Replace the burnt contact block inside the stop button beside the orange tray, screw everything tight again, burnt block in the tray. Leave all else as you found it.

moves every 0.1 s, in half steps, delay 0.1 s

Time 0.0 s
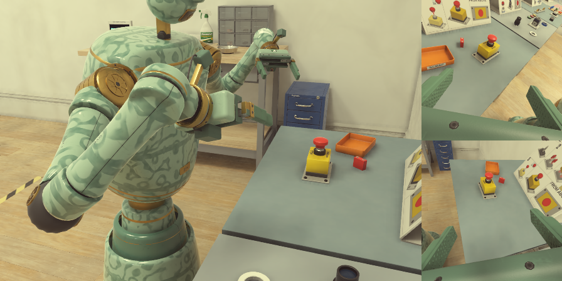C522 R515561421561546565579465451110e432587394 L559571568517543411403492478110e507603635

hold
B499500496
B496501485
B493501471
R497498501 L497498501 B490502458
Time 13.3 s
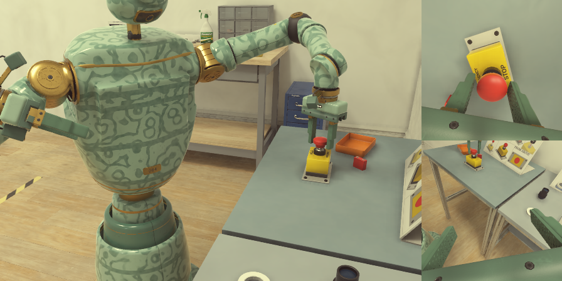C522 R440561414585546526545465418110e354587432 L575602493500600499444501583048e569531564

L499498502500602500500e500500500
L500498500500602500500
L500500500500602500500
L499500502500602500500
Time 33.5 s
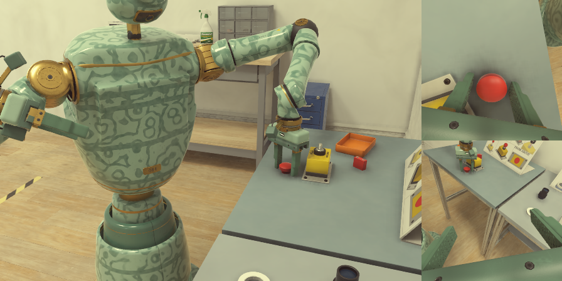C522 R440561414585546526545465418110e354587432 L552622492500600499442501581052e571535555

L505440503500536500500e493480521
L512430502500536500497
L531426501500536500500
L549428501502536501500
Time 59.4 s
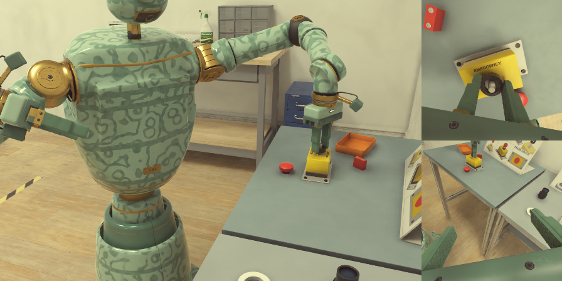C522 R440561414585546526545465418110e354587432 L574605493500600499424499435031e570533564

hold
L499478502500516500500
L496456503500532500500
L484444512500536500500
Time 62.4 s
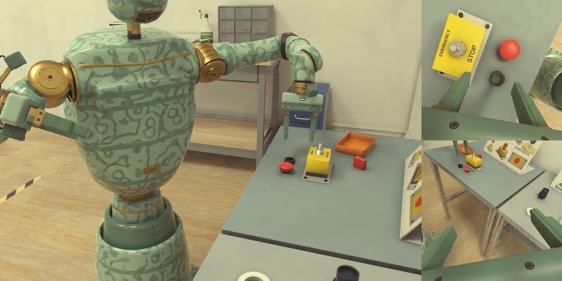C522 R440561414585546526545465418110e354587432 L563602505492596474402497521061e567549590

L526494485465508511500
L525496486466508509505
L526496489464508508500
L524498488462508507506
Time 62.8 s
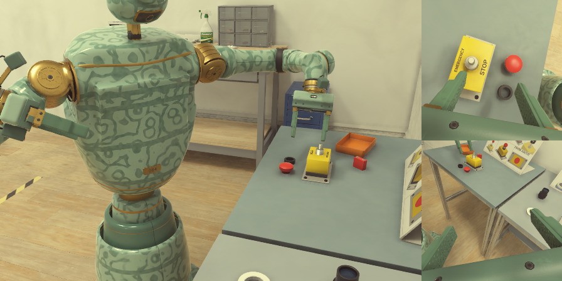C522 R440561414585546526545465418110e354587432 L569600501482585451404496528072e563562598

L525498486464506508500
L525498486464506508504e483538511
L521508491468504505500e484534509
L516518495476502503500e486532506
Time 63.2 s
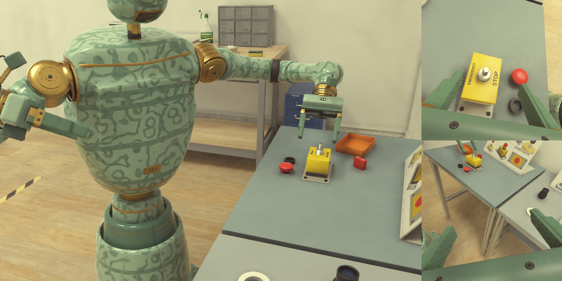C522 R440561414585546526545465418110e354587432 L574600499474567430406499534082e558573602

L509514496487502502500
hold
hold
hold
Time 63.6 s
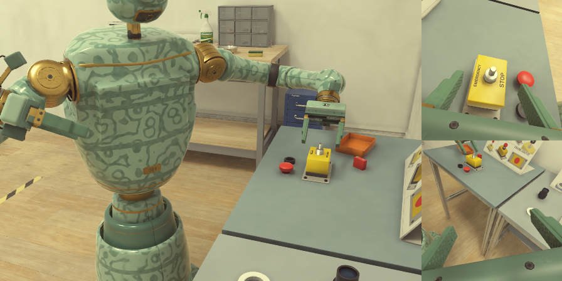C522 R440561414585546526545465418110e354587432 L576602498473561426406500535082e557577602

L496518491
L493536478
L492540473500498500500
L491538475
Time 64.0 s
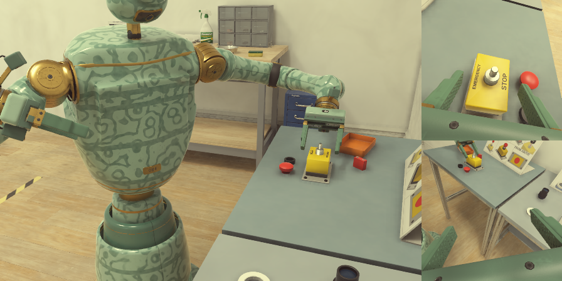C522 R440561414585546526545465418110e354587432 L575608495473561426406500535082e558576601

L492532480
L496522486
L498512495
hold
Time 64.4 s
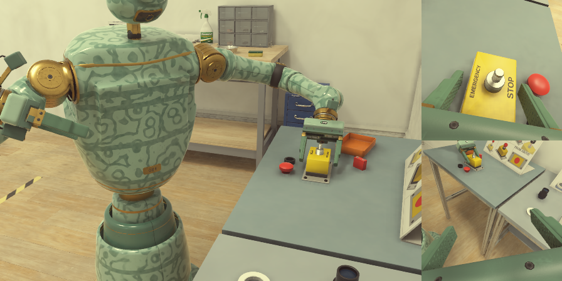C522 R440561414585546526545465418110e354587432 L574614491473561426406500534082e560576598

L500498500
L500498500500500500462
hold
hold
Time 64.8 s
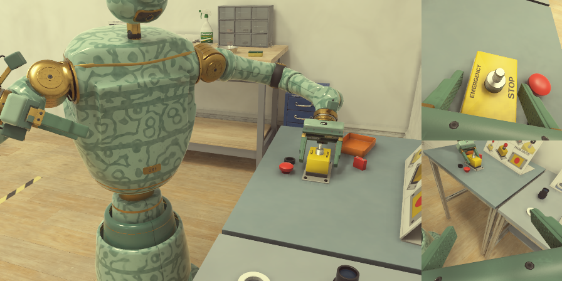C522 R440561414585546526545465418110e354587432 L574614491473561425406500534067e560576598

hold
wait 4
L499498497
hold
L498498499498500499500
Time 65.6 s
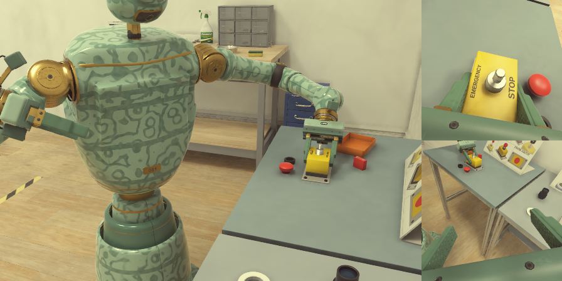C522 R440561414585546526545465418110e354587432 L574614491474561426406500534058e560576598

hold
hold
L498478499
L500452500
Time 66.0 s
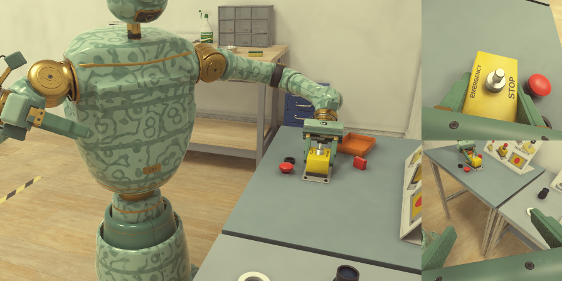C522 R440561414585546526545465418110e354587432 L574614491474561425406501534058e560576598

L500428500
L497416505
L488418527
L479436557
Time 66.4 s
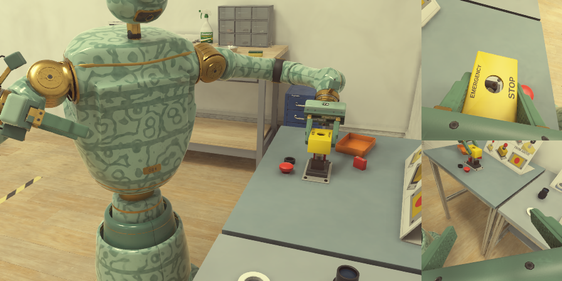C522 R440561414585546526545465418110e354587432 L574598491474561425406501534058e560572599

L472468582
L464498597
L462518600502502501500
L465530595
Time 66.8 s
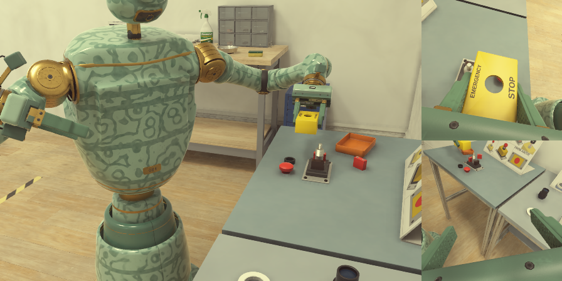C522 R440561414585546526545465418110e354587432 L567592510474560425406501533058e549585608

L467548582
L474564565
L481570544
L489568526
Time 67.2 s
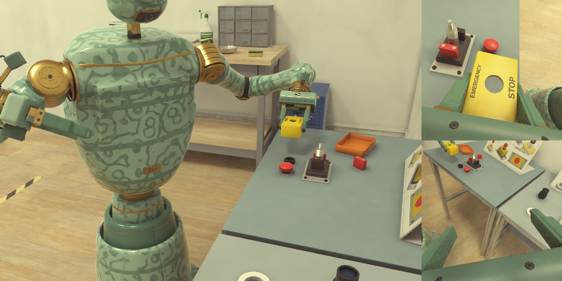C522 R440561414585546526545465418110e354587432 L561604526474561425406501534058e531593618

L495560513
L496548507
L498534504
L499524502500500500520
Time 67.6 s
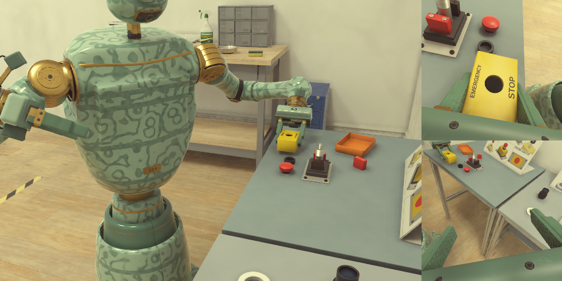C522 R440561414585546526545465418110e354587432 L560616529473561425406501534058e524595620

L500512500
hold
hold
hold
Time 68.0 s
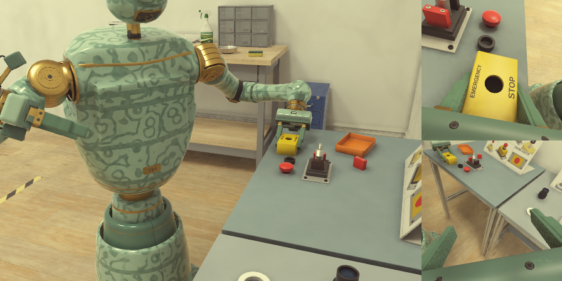C522 R440561414585546526545465418110e354587432 L560619529473561426406500534058e523596620

hold
hold
hold
L500476500
L501452498
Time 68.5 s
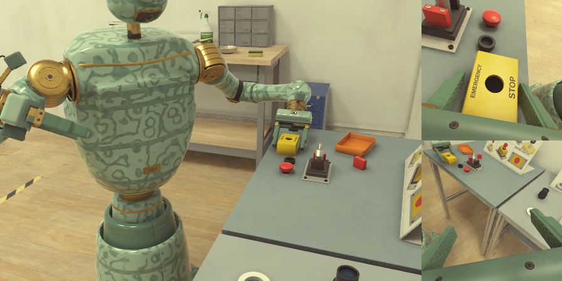C522 R440561414585546526545465418110e354587432 L560619529473561425406501534078e523596620

L507434488e530492491
L512428473500500500496
L524440443
L534458419500500500496
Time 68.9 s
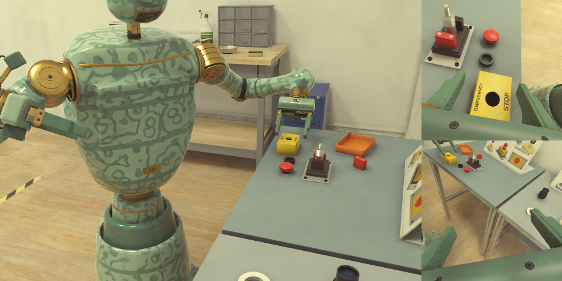C522 R440561414585546526545465418110e354587432 L562606526473561426406501534073e529594618

L540472408
L538476407498500499497
L536480411
L534490420
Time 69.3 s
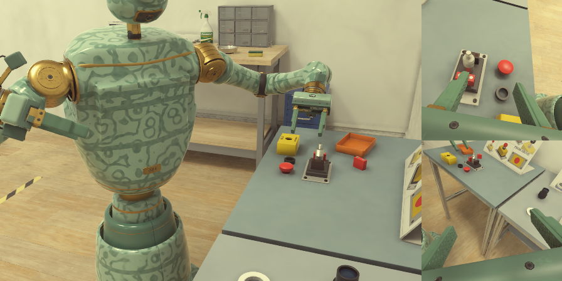C522 R440561414585546526545465418110e354587432 L569598506472562426406500535066e549586607

L525512445
L515530472
L506524489
hold
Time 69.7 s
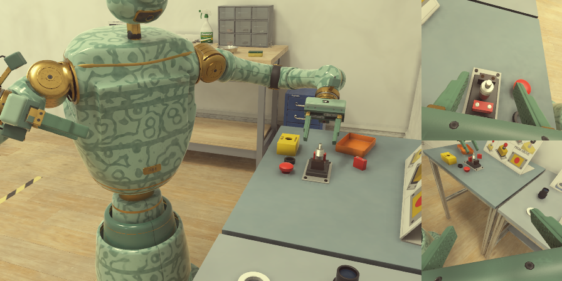C522 R440561414585546526545465418110e354587432 L575600494473561426406500535066e558578599

hold
hold
L495518488500500500493
L491538475500500500487
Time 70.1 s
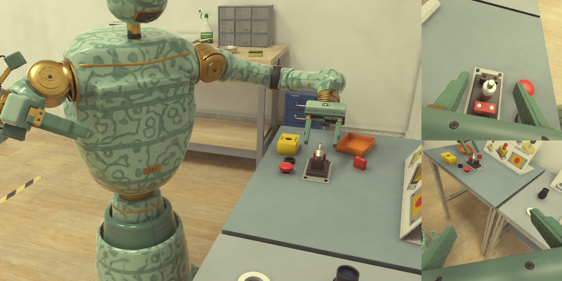C522 R440561414585546526545465418110e354587432 L575601493473561425406501534066e558579599

L490544472
L490542472500498500496e508504484
L492534477
L494524486
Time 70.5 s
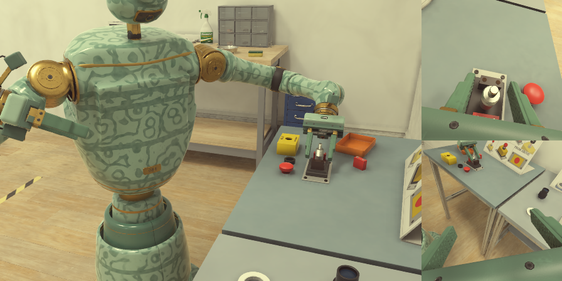C522 R440561414585546526545465418110e354587432 L573610488473561426406500534049e560579596

L498512492
hold
hold
L499498502500500500470
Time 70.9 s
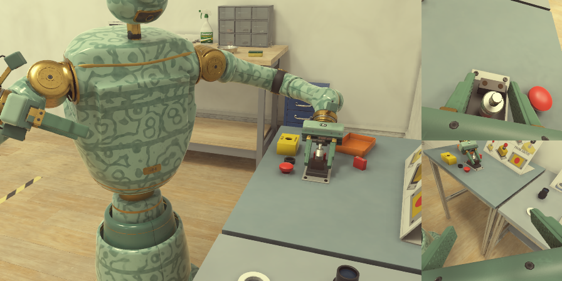C522 R440561414585546526545465418110e354587432 L572613485474561425406501534049e561581594

hold
hold
hold
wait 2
L500486500
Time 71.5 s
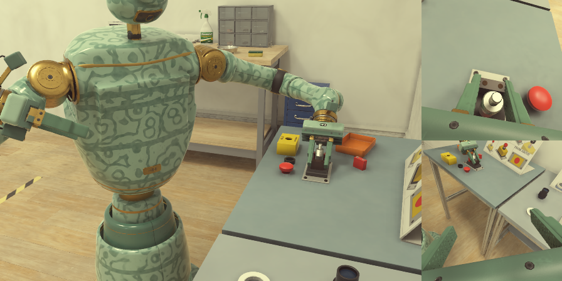C522 R440561414585546526545465418110e354587432 L572613485474561425406501534033e560581594

L500468500
L499448502
L501432503
L505418507502496501500
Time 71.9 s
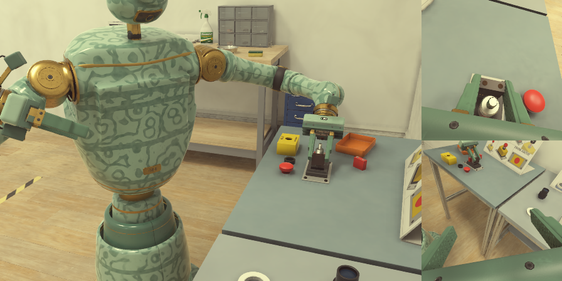C522 R440561414585546526545465418110e354587432 L572607485474561425406501533033e562578594

L515412515504492500500
L529434531507482499500
L542462545510472498500
L550492551512466499500
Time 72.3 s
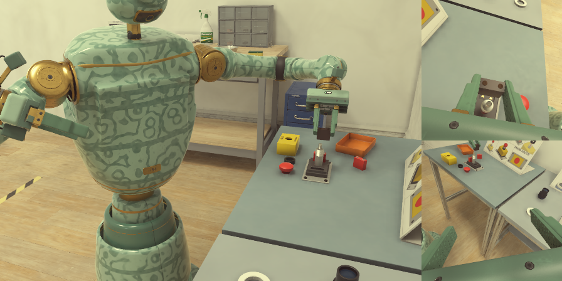C522 R440561414585546526545465418110e354587432 L576590489480564426404500526033e562570597

L552512555510464498500
L552522555508464498500
L552526555507464499500
L552528555505464498500
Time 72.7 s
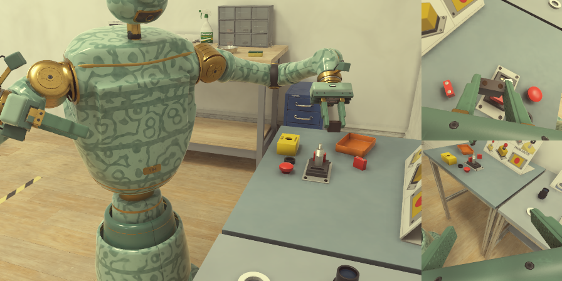C522 R440561414585546526545465418110e354587432 L587591501499569427400499501033e557579601

L550530554504464497500
L550528554501464498500
L552528555497464496500
L552528555496464495500
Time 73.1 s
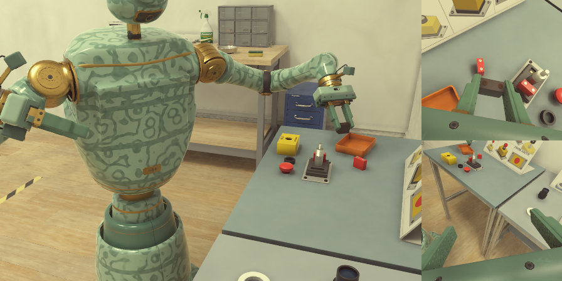C522 R440561414585546526545465418110e354587432 L598596513519570431403500474033e550586606

L550528554496464495500
L550526554493464496500
L549524553491466495500
L541522547491472495500
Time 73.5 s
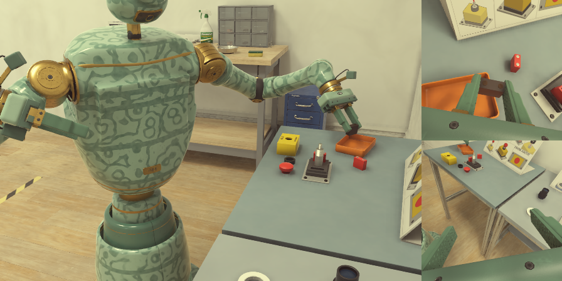C522 R440561414585546526545465418110e354587432 L610602524539566436414501449033e542594609

L532518538493478496500e474534493
L518510521495486497500e486522492
hold
hold
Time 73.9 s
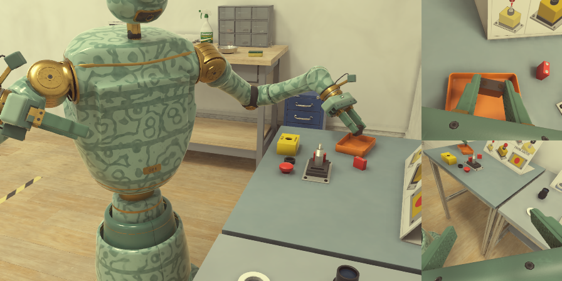C522 R440561414585546526545465418110e354587432 L617606532551561439424499435033e537600608

L500498500
hold
hold
L500518500
L500538500
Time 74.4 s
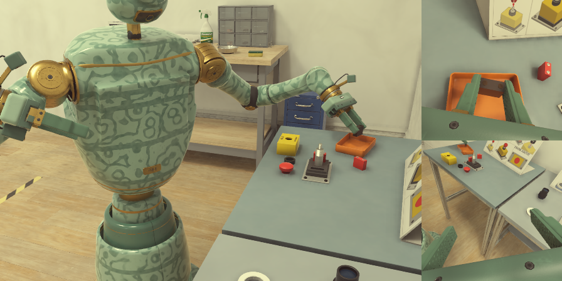C522 R440561414585546526545465418110e354587432 L617606532551561439424500435033e537600608

L500544500
L497540501
L497530501
L499520502500500500517
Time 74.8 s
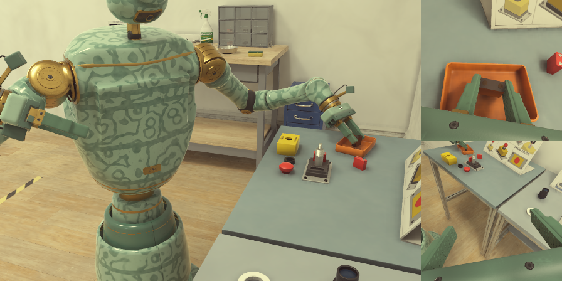C522 R440561414585546526545465418110e354587432 L617616532551561439424500435033e534604607

L500510500
hold
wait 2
L499498502
hold
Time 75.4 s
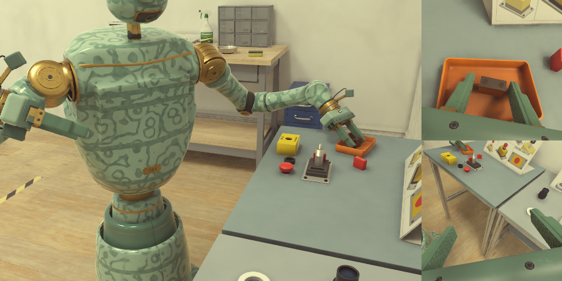C522 R440561414585546526545465418110e354587432 L617618532551561440424500435050e533605607

hold
L500478500
L499456497503502499500
L498454492513508498500
L495462484522516493500
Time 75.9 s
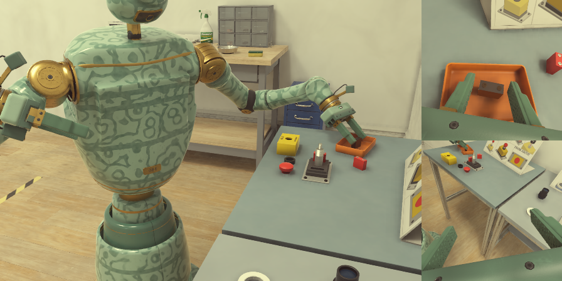C522 R440561414585546526545465418110e354587432 L617613532551561440423500436050e535603608

L495476479527520492500
L493492478528522495500
L493498478528524495500
L493500478526524494503
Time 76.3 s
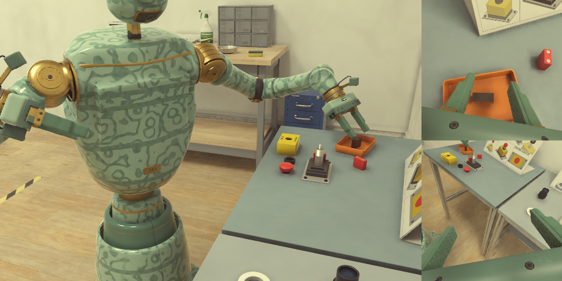C522 R440561414585546526545465418110e354587432 L616608528546570445416515449050e544591609

L493498478526524494500
L492498480525524495500
L492498480525526495500
L493500478526526498500
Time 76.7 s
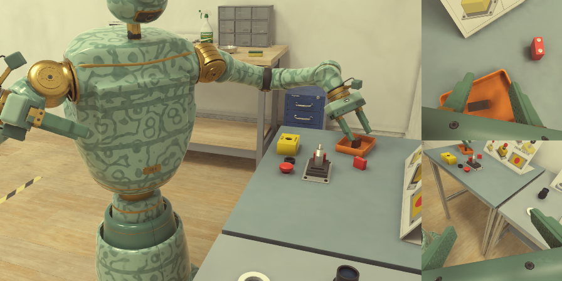C522 R440561414585546526545465418110e354587432 L614608523540578453409528469053e552581607

L493498478524526497500
L492498477524528497500
L491498479523528499500
L492498480522528501503
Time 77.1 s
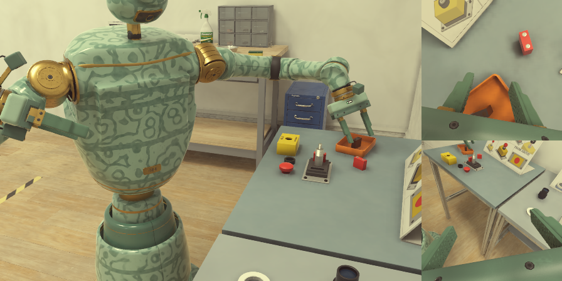C522 R440561414585546526545465418110e354587432 L613608518533586461406534495053e559569602

L492498480522530501500
L493496478521530500500
L493496478520528501500
L492498480519530503500
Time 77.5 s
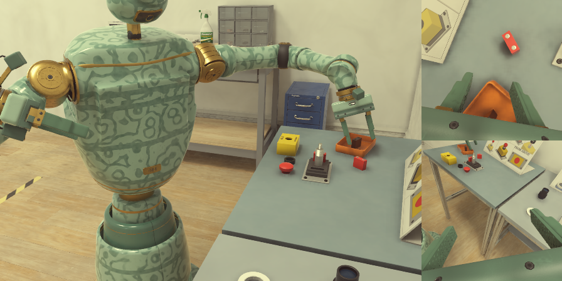C522 R440561414585546526545465418110e354587432 L611608513526592470408533522056e565556595

L492498480519530503500
L493496478519530503500
L493496478518532505500
L492496480518532505500
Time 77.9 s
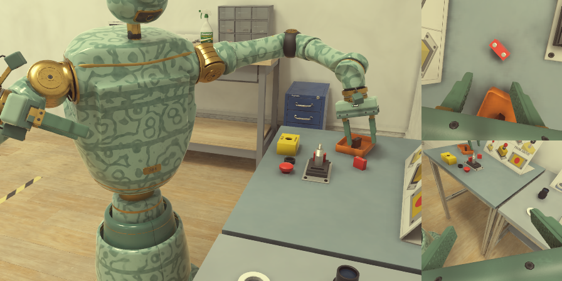C522 R440561414585546526545465418110e354587432 L610607508518596479415526547056e568545584

L492496480517532507500
L492496480517532507500
L493496478514530508500
L492496477514530508503
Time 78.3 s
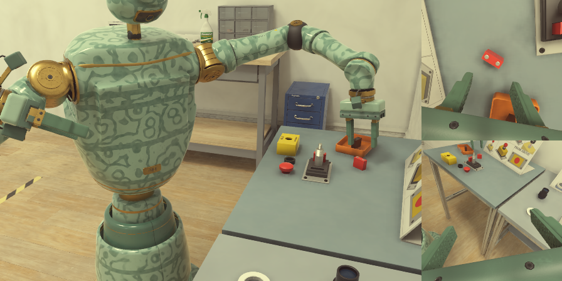C522 R440561414585546526545465418110e354587432 L608607503509599489429514569056e570537572

L491496479513532509500
L492496482513530509500
L497496489508518506500
L499498497
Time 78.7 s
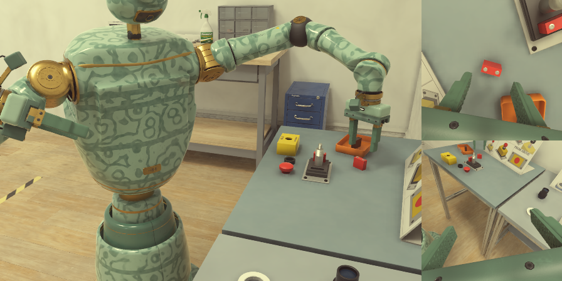C522 R440561414585546526545465418110e354587432 L606606498501600498447502585059e570533560

hold
hold
hold
hold
hold
